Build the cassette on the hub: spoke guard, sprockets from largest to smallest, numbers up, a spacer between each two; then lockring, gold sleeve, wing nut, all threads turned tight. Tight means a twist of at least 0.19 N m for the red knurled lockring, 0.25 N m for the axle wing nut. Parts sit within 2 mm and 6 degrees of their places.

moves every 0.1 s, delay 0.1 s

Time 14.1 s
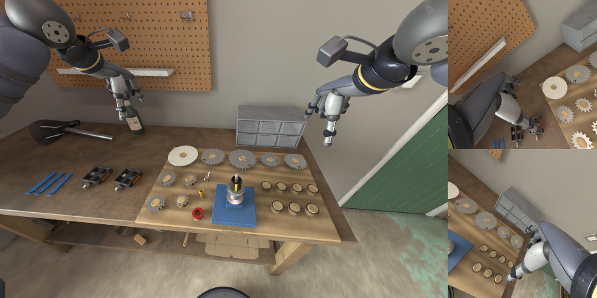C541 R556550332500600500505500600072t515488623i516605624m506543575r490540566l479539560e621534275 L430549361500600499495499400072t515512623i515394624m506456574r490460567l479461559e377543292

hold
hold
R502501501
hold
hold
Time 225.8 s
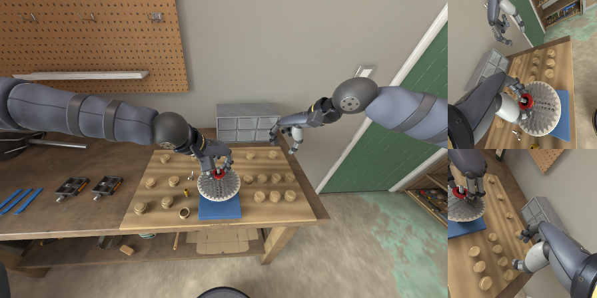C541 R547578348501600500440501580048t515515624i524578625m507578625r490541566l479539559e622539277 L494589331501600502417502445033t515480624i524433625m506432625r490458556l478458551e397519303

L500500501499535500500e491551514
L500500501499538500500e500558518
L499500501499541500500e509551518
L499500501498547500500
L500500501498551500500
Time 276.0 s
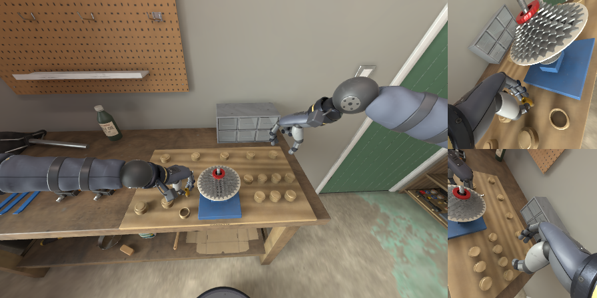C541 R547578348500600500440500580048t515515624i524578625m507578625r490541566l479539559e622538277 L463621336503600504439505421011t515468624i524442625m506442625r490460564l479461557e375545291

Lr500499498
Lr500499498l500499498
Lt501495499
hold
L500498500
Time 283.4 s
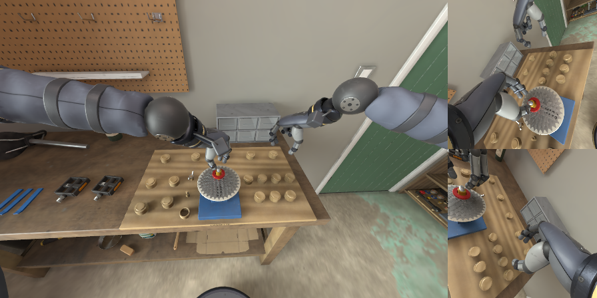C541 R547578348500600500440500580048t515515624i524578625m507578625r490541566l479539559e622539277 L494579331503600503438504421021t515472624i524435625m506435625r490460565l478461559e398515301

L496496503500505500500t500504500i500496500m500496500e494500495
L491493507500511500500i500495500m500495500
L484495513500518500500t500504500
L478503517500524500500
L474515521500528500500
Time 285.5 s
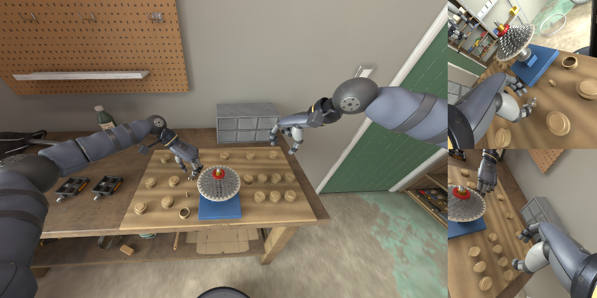C541 R547578348500600500440500580048t515515624i524578625m507578625r490541566l479539559e622539277 L464618356504600499405504532031t515476624i524430625m506430625r490460565l478461559e392563307

L500512500e502502502
L500513500
L500511500500501500500
L500509500
hold
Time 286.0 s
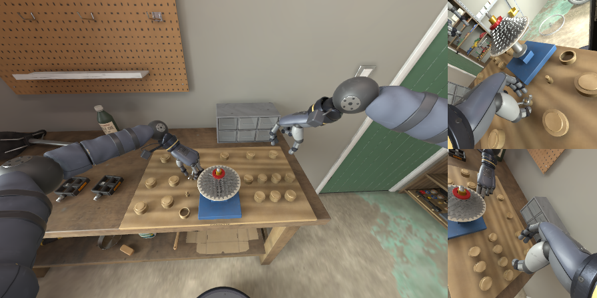C541 R547578348500600500440500580048t515515624i524578625m507578625r490541566l479539559e622538277 L464624356504600498406505534031t515476624i524430625m506430625r490460565l478461559e393564308

L500501500
Lt500495500i500505500m500504500
Lt500494500
Li500505500m500505500
Lt500495500i500506500m500505500
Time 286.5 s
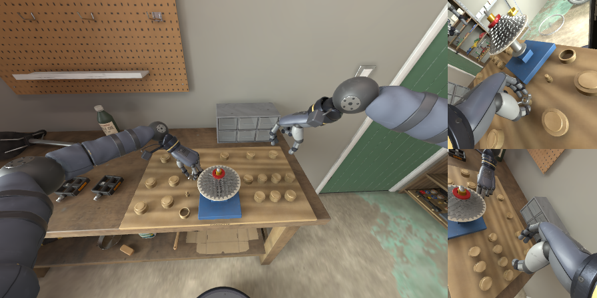C541 R547578348500600500440500580048t515515624i524578625m507578625r490541566l479539559e622538277 L464625356504600498406505534022t515472624i524434626m506434625r490460565l478461559e393565308

Lt500496500i500505500m500505500
Lt500496500i500506500m500505500
Lt500501500i500506500m500505500
Lt500501500i500501500m500505500
Lt500497499i499502499m500501500
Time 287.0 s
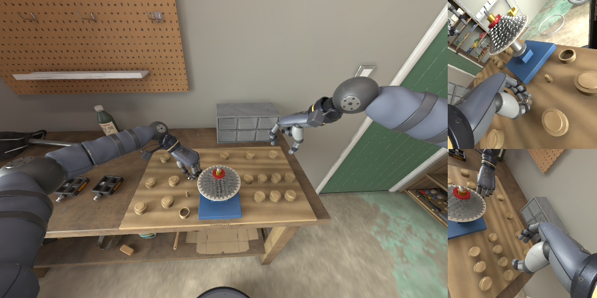C541 R547578348500600500440500580048t515515624i524578625m507578625r490541566l479539559e622538277 L464624356504600498406505534013t515470625i524441626m506441625r490460565l478461559e393565308

Lt501491498i499503499m500500499r500499499l501500499
Lt501490498r500500497l501500497
Lt501493498m500501499
Lm500502499r500500497
Lr500499498l500500498
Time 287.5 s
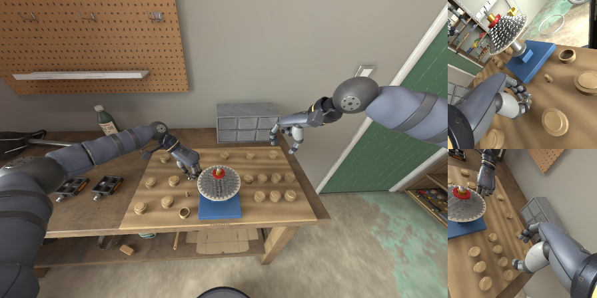C541 R547578348500600500440500580048t515515624i524578625m507578625r490541566l479539559e622538277 L464624356504600498406505534012t515468624i524441626m507440625r490460563l479460557e393565308

Lt501494499r500499498
Li499505498r500499498l500499498
hold
L501498499r500499498
L501496499t501493498i499504499m499503499
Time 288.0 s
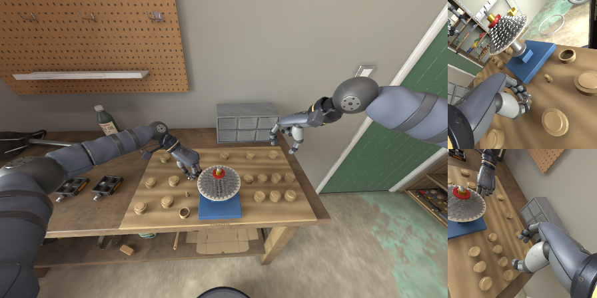C541 R547578348500600500440500580048t515515624i524578625m507578625r490541566l479539559e622538277 L464624356504600498406505534012t515468625i524441626m507440625r490459560l478459554e393565308

L500491500l500500499
L500487500t501492498
L500486500m500502499
L500487499
L500492500i499505498r500499499
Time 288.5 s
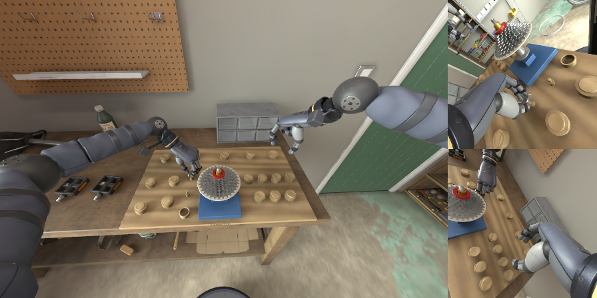C541 R547578348500600500440500580048t515515624i524578625m507578625r490541566l479539559e622538277 L464619356504600499406505534012t515468624i524441626m506441625r490459559l478459553e392563308

hold
L500499500l501499499
Lt501492498
hold
hold
R506500496 L500497499500497500500
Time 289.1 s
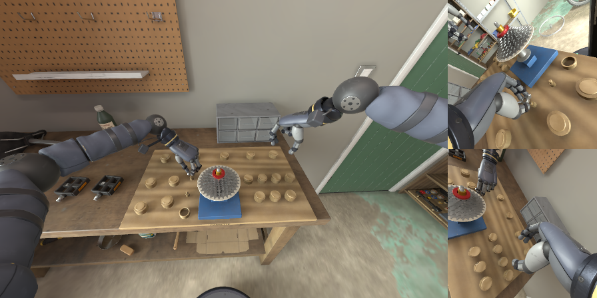C541 R547578348500600500440500580048t515515624i524578625m507578625r490541566l479539559e622538277 L464617356504600498406505534012t515468624i524441626m506441625r490458558l479458552e392562308

R513500492 L502493498500493500500
R523499484 L505487495501486500500
R532499478 L508482492501479500500e483488487
R541499472 L511479489500471500500e480480484
R545499470 L513477488500465500500
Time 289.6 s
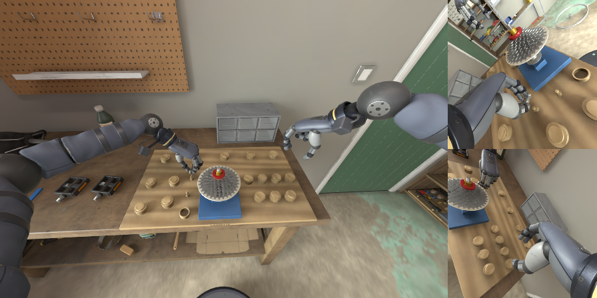C541 R559578340500600500440500580048t515515624i524578625m507578625r490541566l479539559e628542267 L467612354504600500400504508012t515468624i524441626m506441625r490458558l479458552e387559304

R540500473 L513477488500465499500e484474484
R532500479 L513478489500467499500e492472490
R524500485 L512481490500468499500
R516500490 L511482491499468499500
R511500493 L511481491499468500500e506476502
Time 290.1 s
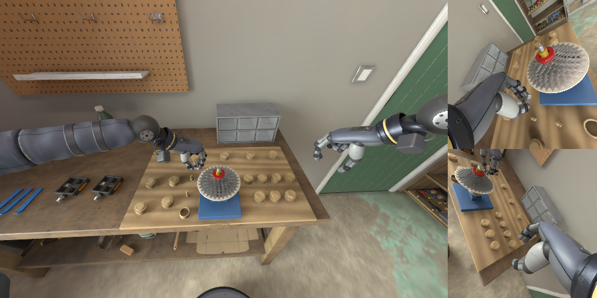C541 R577578328500600500440500580048t515515624i524578625m507578625r490541566l479539559e634548246 L473600348504600503415505448012t515468624i524441626m506441625r490458558l479458552e381546298

R506500496 L513481490500467500500e511477507
L514479489500465499500e518478512
L515477489500462499500e527476518
L515476489500460500500e537472522
L515476488500460500500e545470522
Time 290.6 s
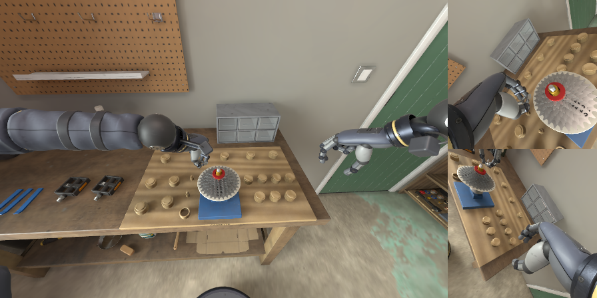C541 R579578326501600500440500580048t515515624i524578625m507578625r490541566l479539559e635549243 L480589342502600505464505407012t515468624i524441626m506441625r490458558l479458552e389533302

R501500500 L516476487500460500500e552470521
L516479487499459500500e556472518
L515484488499459500500e558477515
L515491488499460501500e559472506
L515498488499462501500e559465496
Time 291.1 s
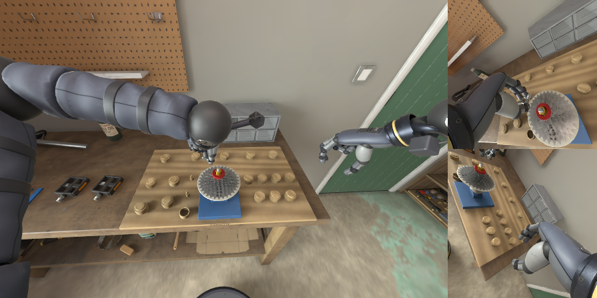C541 R579578326501600500440500580048t515515624i524578625m507578625r490541566l479539559e635549243 L488578336499600506538506408012t515468624i524441626m506441625r490458558l479458552e415518311

L513502489499466500500e549477496
L510504491499473500500e536490499
L506506495499482500500e525493498
L503506498500490500500e516493496
L501504498500496500500e507496497
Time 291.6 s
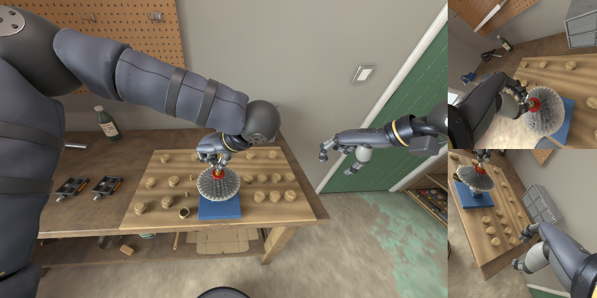C541 R579578326500600500440500580048t515515624i524578625m507578625r490541566l479539559e635549243 L493580331496600504577505437012t515468624i524441626m506441625r490458558l479458552e439508310

hold
hold
hold
hold
L500501501
L501503501
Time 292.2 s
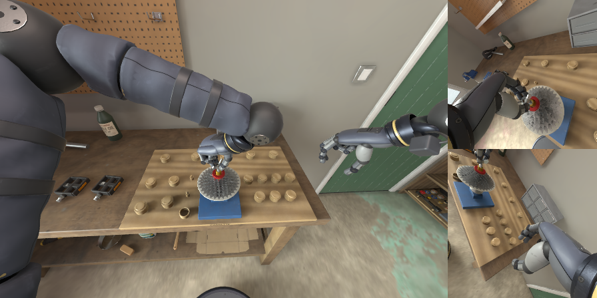C541 R579578326500600500440500580048t515515624i524578625m507578625r490541566l479539559e635549243 L494580331496600504579505438012t515468624i524441626m506441625r490458558l479458552e441507309

L501504500
L501504500
L500505500
L500506500
L500504500
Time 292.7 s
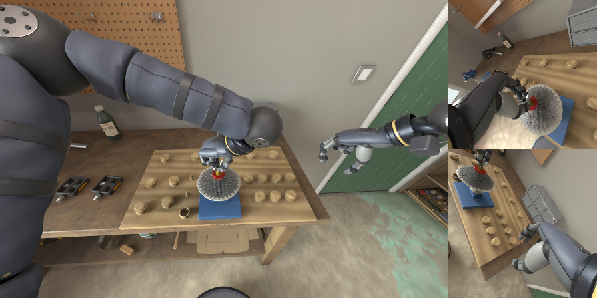C541 R579578326500600500440500580048t515515624i524578625m507578625r490541566l479539559e635549243 L494583331496600504579505438012t515468624i524441626m506441625r490458558l479458552e441508310

hold
hold
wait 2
L499501500500511500500t502489497i499506498m500504499r500500499
L499501500500524500500t502488497i499507498l500500499
L499500500500538500500t502488496
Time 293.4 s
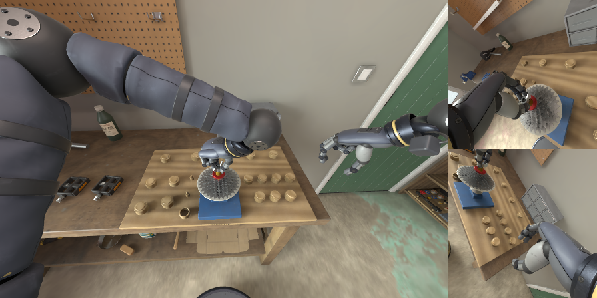C541 R579578326500600500440500580048t515515624i524578625m507578625r490541566l479539559e634549243 L494584331496600504574505433011t514468624i524441625m506441625r490458558l479458552e440508310

L499500500500549499500r500499499e455500494
L499501500500554499500t499489497
L500501500500554500500t499489497
L500501500500554500500e440521488
L500501500500554500500
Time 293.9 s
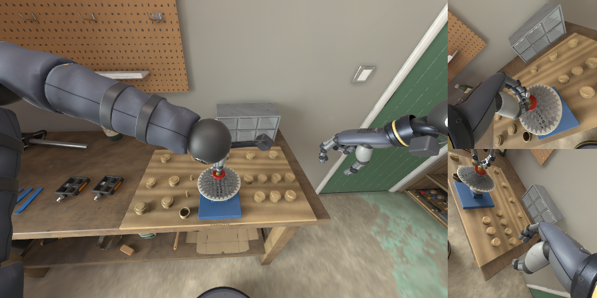C541 R579578326500600500440500580048t515515624i524578625m507578625r490541566l479539559e635549243 L494584331501600505496505400010t516467624i524441626m506442625r490457556l478458551e416511308

L500501500500548500500e457517485
L500501500500541499500
L500501500500538499500
L500501500499536500500t498491497m500502499
L501500500500535500500t498490497m500503499
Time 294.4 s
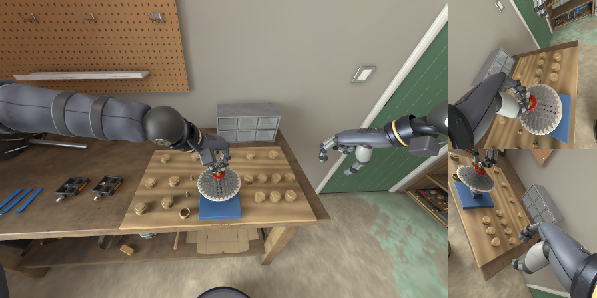C541 R579578326500600500440500580048t515515624i524578625m507578625r490541566l479539559e635549243 L494584331504600503422505438010t516466624i524441626m506442625r490457556l478458551e394521301

L501500500500535499500e494539511
L501501500500538500500t499489497e500554518
L500501500500541500500e510555521
L500501500499541500500
L501501499499535500500
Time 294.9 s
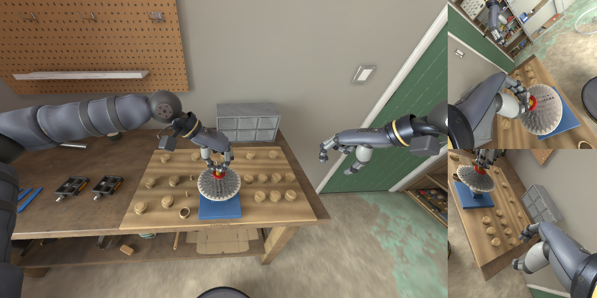C541 R579578326501600500440500580048t515515624i524578625m507578625r490541566l479539559e635549243 L494584331505600499400505502010t515467624i524442626m506442625r490457556l478458551e393542308

L501500499500525500500
L501500499500512500500
hold
L501500499500501501500
hold
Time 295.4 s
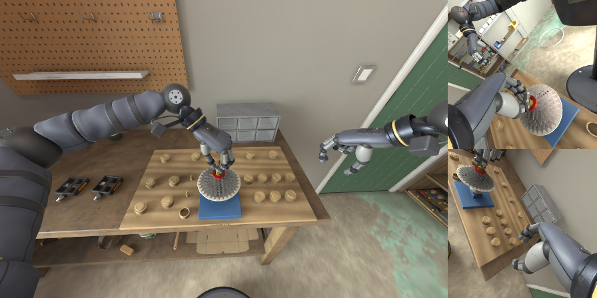C541 R579578326501600500440500580048t515515624i524578625m507578625r490541566l479539559e635549243 L494584331506600497408507538010t515467624i524442626m506442625r490457556l478458551e400549312

hold
Lt499494498i499503499m500501499
Lt500499500i500501500m500501500
Lt500501500i500499500m500499500
L500501499t500502500i500497500m500497500
L500501499t500503500i500496500m500495500
